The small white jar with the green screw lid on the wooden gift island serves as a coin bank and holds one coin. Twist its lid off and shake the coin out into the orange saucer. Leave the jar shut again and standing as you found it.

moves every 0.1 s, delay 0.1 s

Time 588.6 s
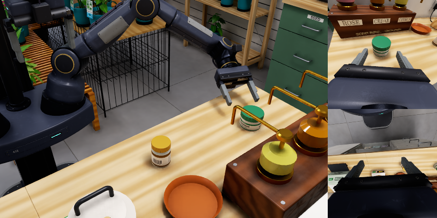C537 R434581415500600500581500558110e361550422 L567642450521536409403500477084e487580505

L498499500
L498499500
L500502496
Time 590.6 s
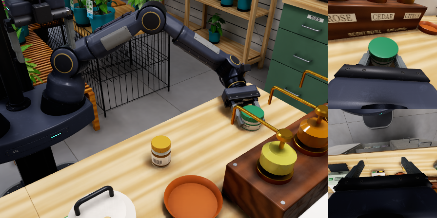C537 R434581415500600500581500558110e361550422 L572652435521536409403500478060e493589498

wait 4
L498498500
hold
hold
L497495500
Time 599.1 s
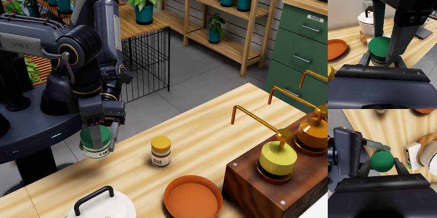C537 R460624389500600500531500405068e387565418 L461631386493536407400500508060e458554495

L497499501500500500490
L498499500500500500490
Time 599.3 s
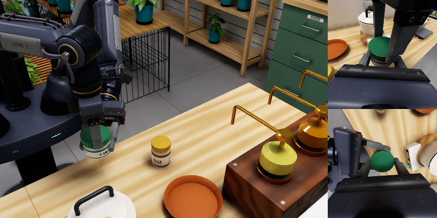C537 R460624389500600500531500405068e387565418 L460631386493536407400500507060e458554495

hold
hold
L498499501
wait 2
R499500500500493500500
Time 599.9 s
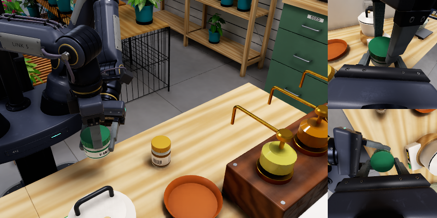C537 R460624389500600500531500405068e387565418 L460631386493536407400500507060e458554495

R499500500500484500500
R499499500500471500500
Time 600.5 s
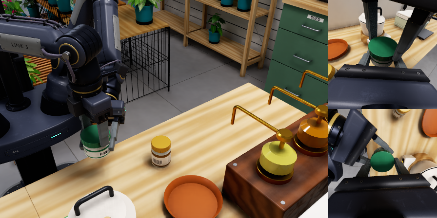C537 R460623389500600500580500440068e386566415 L460631386494536407400500507060e457554495

R499499500500445500500
R499499500500445500500
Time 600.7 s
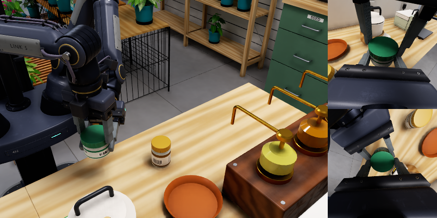C537 R460623389500600500597500476068e385566413 L460631386493536407400499507060e458554495

R499499500500445500500
R499499500499445500500
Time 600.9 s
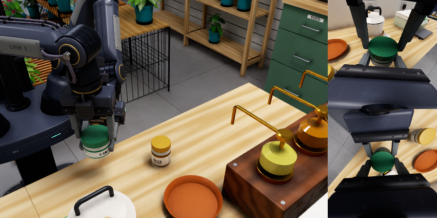C537 R460623389500600500599500514068e385566411 L460631386493536407400499507060e458554495

R499499500499445500500
R499499500499445500500
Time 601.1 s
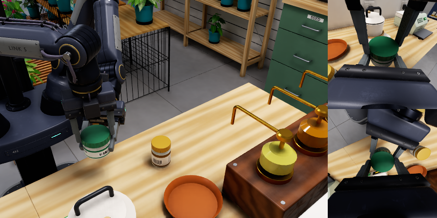C537 R460623389500600500586500550068e384567410 L460631386493536407400499507060e458554495

R499500500500444500500
R499500500500445500500
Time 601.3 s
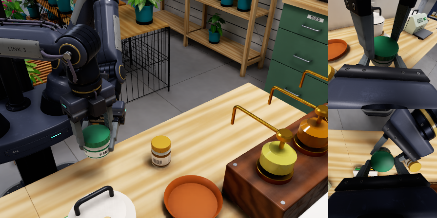C537 R460623389500600500567500574068e384567409 L460631386493536407400500507060e458554495

R499499500499444500500
R499499500499444500500
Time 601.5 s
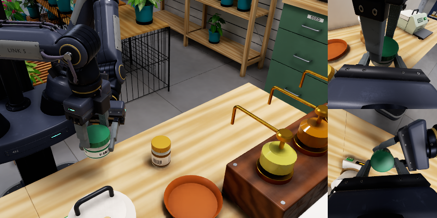C537 R460623389500600501525499597068e384568406 L460631386493536407400500507060e458554495

R499499500499445500500
R499499500499446500500
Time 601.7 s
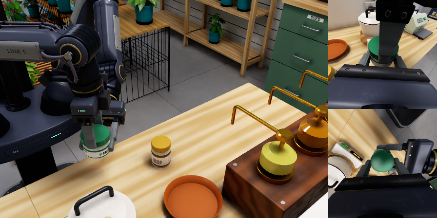C537 R460623389500600501485499599068e383569405 L460631386493536407400500507060e458554495

R499499500499445500500
R499499500499444500500
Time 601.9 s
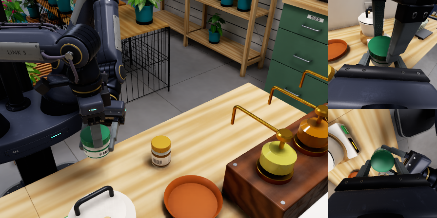C537 R460623389500600500449500586068e383570403 L460631386493536407400500507060e458554495

R499499500499444499500e499506489
R499499500499446499500
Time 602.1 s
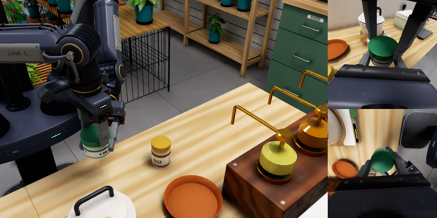C537 R460623389500600500425499567068e383570402 L460631386493536407400500507060e458554495

R499499500500446499500
R500499500500444499500
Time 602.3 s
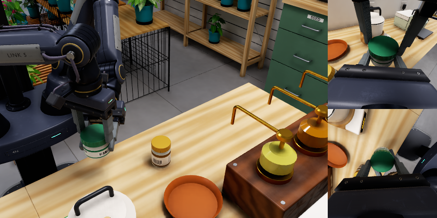C537 R460623389500600500406500534068e383572400 L460631386493536407400500507060e457554495

R500499500499446499500
R499497500499453499500
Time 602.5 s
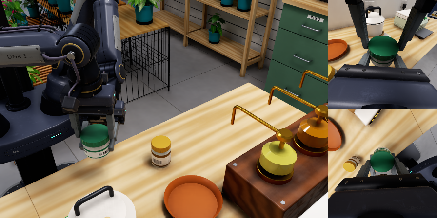C537 R460623389500600501400500496068e383573399 L460631386494536407400500507060e457554495

R499496500500466499500
R499496500500481500500
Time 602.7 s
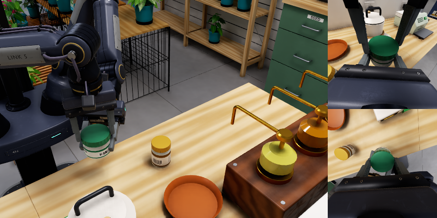C537 R460623389500600500408500461068e383573398 L460631386493536407400500507060e457554495

hold
hold
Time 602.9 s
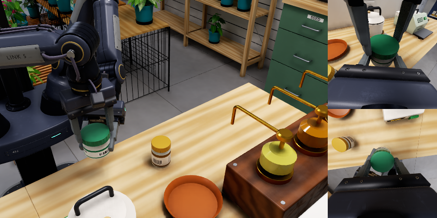C537 R460622389500600500416500446068e383574398 L460631386493536407400500507060e457554495

R499499500500500499500
hold
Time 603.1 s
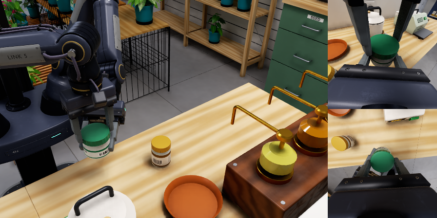C537 R460622389500600500416500446068e383574398 L460631386493536407400500507060e457554495

hold
R499492501
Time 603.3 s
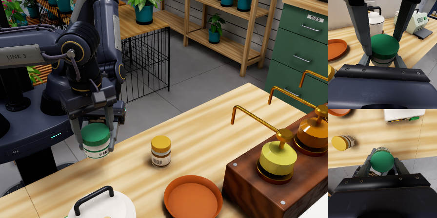C537 R460622389500600500416500445068e383574397 L460631386493536407400500507060e457554495

R498485500
R494478497
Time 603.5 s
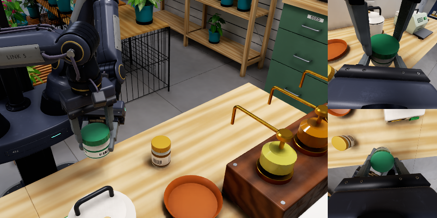C537 R460621389500600500416500445068e383574398 L460631386493536407400500507060e457554495

R488477492 L500498499500500499500
R474483483 L511495495501502495500
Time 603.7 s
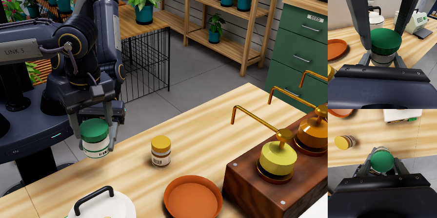C537 R459616388500600500416500446068e382572399 L460631386493536407400500508060e457554495

R463492475 L523491490502504490500
R457496471 L535487486504505485500
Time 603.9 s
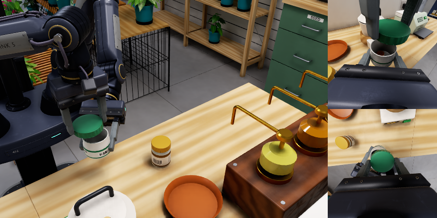C537 R453613384500600500416500446068e375569396 L464630385493538408401505509060e459555495

R461497474 L541485484505505482500e504503493
R466497477 L549484482505507479500e501502484
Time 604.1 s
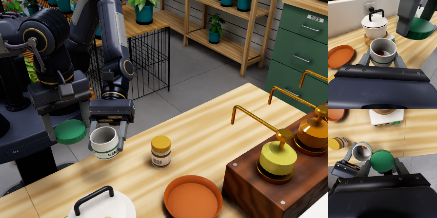C537 R445612378501600500416501446068e367567393 L471627381494541409402515513060e460555494

R473498481 L553487480506508476500
R483499489 L556494479506510474500
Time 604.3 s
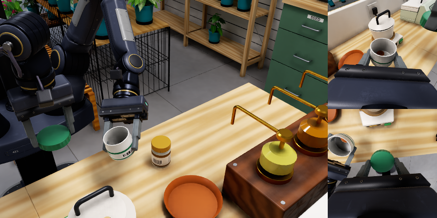C537 R439612373501600500416501446068e362565392 L482624377496545411406529519060e460556490

L556500479506511473500
L556509479505513473500
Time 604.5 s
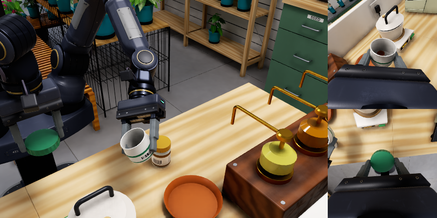C537 R436612371501600500416501446068e361565391 L493624373498550413415545528060e462558483

L554515480504514473500
L550519482503514474500
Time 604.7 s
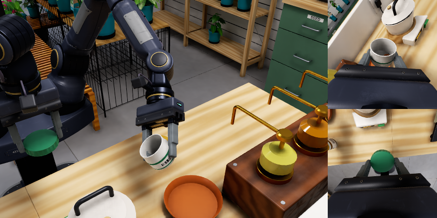C537 R436612371500600500416500446068e361565392 L505626368499553415428559537060e466564475

L545519483503513476500
L538517485503512480500
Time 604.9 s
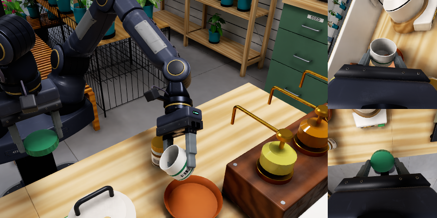C537 R436612371500600500416500446068e361565392 L515630364501555417444569546060e471570470

L530514488502509484500
L518507494501505490500
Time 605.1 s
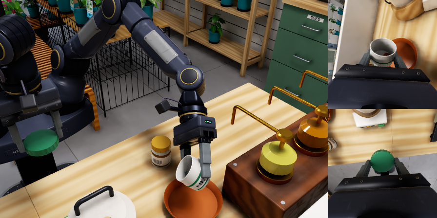C537 R436612371500600500416500446068e361565392 L521633362501557418455574550060e473573467

L506501499500502496500
L499498501
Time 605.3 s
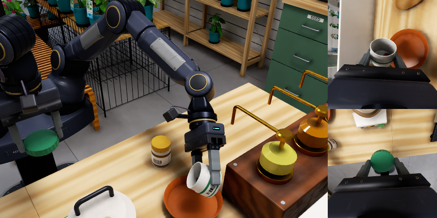C537 R436612371500600500416500446068e361565392 L526635360502558418464577553060e475577464

hold
hold
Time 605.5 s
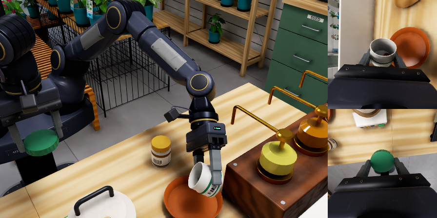C537 R436612371500600500416500446068e361565392 L526635360502557418464577553060e475577464

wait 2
R498499501
hold
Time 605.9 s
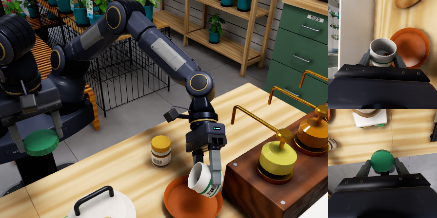C537 R436612371500600500416500446068e361565392 L526635360502557418464577553060e475577464

hold
hold
L499500500501505494500
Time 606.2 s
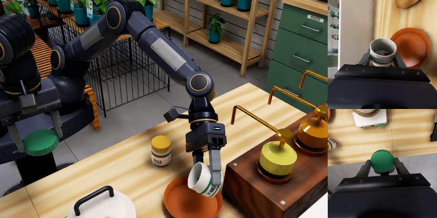C537 R436612371500600500416500446068e360565392 L526635360502557418464577553060e475577464

L498502499503510488500
L497503499504513483500
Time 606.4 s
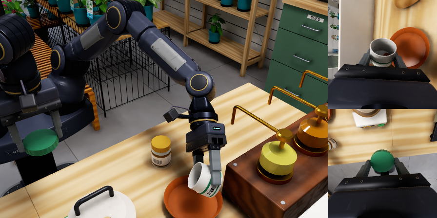C537 R436612371500600500416500446068e360565392 L526635360502558418468577554060e475577464

L497504499504515480500
L497504499505518478500
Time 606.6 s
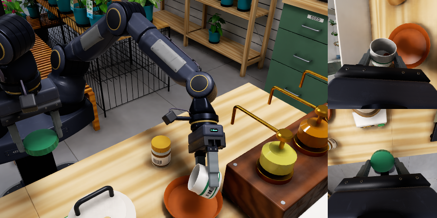C537 R436612371500600500416500446068e360565392 L525636360501560420482579559060e475578463

L496504498506521477500
L494502498506523478500
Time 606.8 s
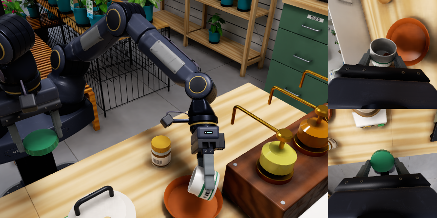C537 R436612371500600500416500446068e360565392 L525638359501563423507577563060e475579462

L492501498506524480500
L491500499507524480500
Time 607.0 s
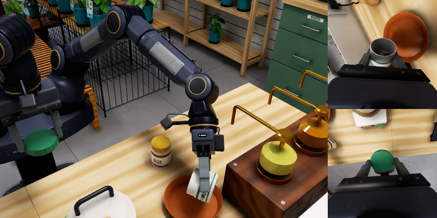C537 R436612371500600500416500446068e360565392 L524638359499566425524573564060e475580461

L490500499507524481500
L491499499504524481500
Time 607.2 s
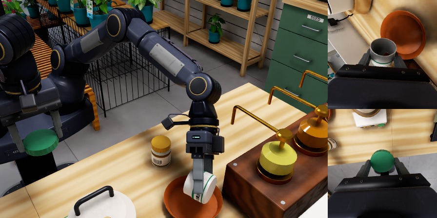C537 R436612371500600500416500446068e360565392 L523638358496570429545565561060e475581459

L493498500500523480500
L494498502493522479500
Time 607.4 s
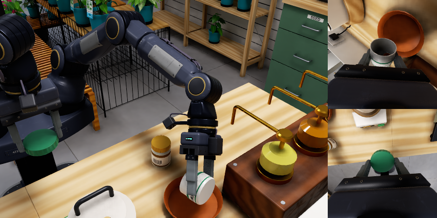C537 R436612371500600500416500446068e360565392 L521638358493573433568553551060e475583458

L495497504487520481500
L495496505484520482500
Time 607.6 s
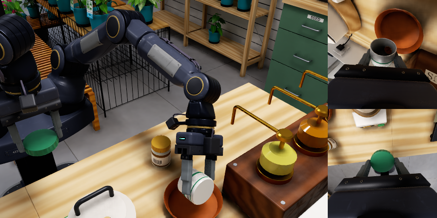C537 R436612371500600500416500446068e360565392 L519638358493570429582545536060e477581462

L495495505483520482500
L495496505483518483500
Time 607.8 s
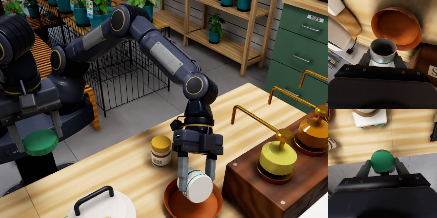C537 R436612372500600500416500446068e360565392 L519638359491563422591537519060e481581468

L495496505484517484500
L495496504487515486500
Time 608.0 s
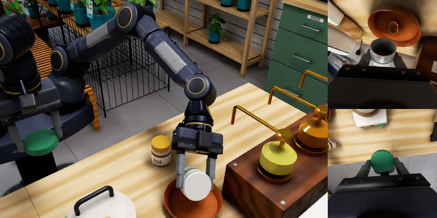C537 R436612371500600500416500446068e360565392 L518637360488554417596527503060e485584473

L496496503490512489500
L497492502493507493500
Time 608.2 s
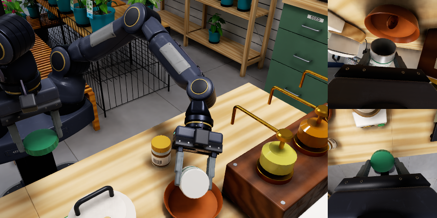C537 R436612372500600500416500446068e360565392 L517636361484548414598517492060e487586476

L498490501497503497500
L498496500
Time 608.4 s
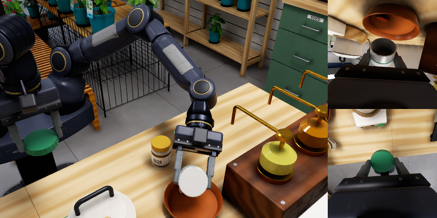C537 R436612371500600500416500446068e360565392 L517636361483546413598513487060e488587477

L498506500
L499508501
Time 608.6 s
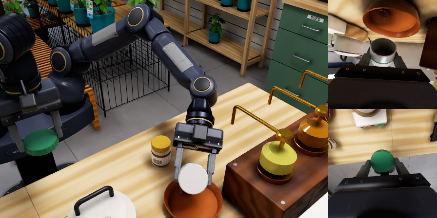C537 R436612372500600500416500446068e360565392 L517634361483545413598512487060e488586477

hold
hold
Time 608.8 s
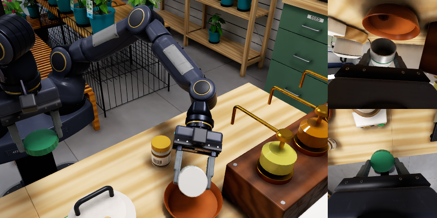C537 R436612371500600500416500446068e361565392 L517636361482545413598513487060e488587477

hold
L501499499505494506500
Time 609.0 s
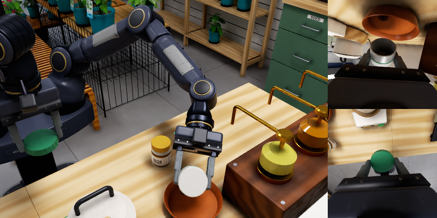C537 R436612372500600500416500446068e361565392 L517636361482546413598513487060e488587477

L502500497511487512500
L503499495517481517500
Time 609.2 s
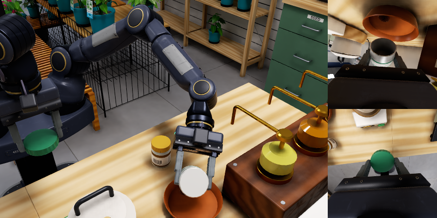C537 R436612372500600500416500446068e360565392 L517637361484548414598519493060e488587476

L503500495520478520500
L504500495521476522500
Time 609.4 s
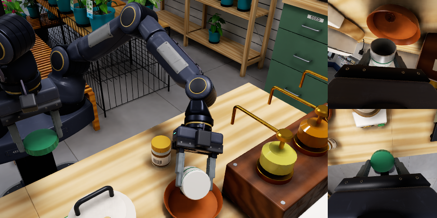C537 R436612371500600500416500446068e360565392 L518637359490560421593534514060e481581468

L505500496521473525500
L506497498514470527500
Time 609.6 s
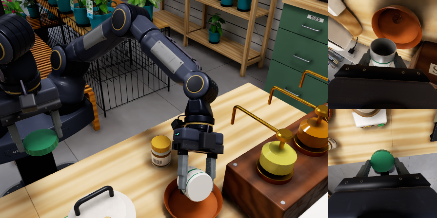C537 R436612371500600500416500446068e361565392 L520637358493570429581546536060e476581461

L507494500506468529500
L507493503497467529500
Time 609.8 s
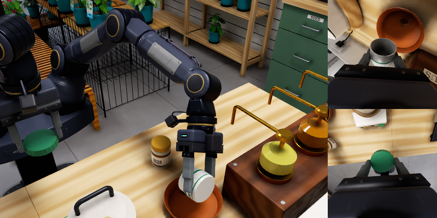C537 R436612371500600500416500446068e361565392 L521636358494572431560557556060e475582458

L505491505492467528500
L495488509492469528500
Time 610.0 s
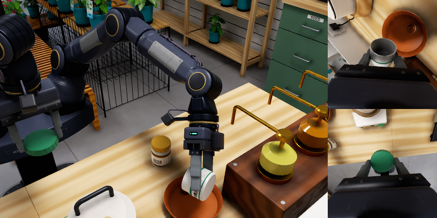C537 R436612371500600500416500446068e360565392 L523635359497568426532570563060e474579461

L483486511493471531500
L471483514494472534500
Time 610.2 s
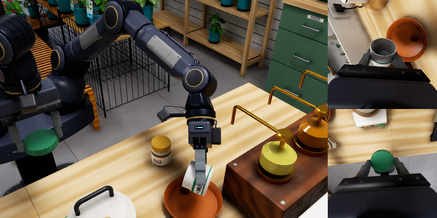C537 R436612371500600500416500446068e360565392 L520632361499563422502578563060e472574465

L464483517494475535500e481471523
L458482518494475536500e479471526
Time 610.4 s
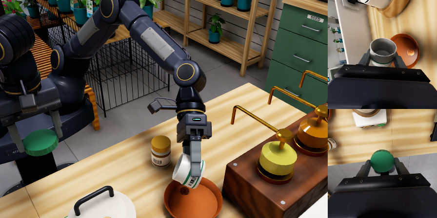C537 R436612371500600500416500446068e360565392 L513628364498559419471577557060e469567471

R500499501500499500500 L457484518495476536500
R507499506500496500500 L452486520495477537500
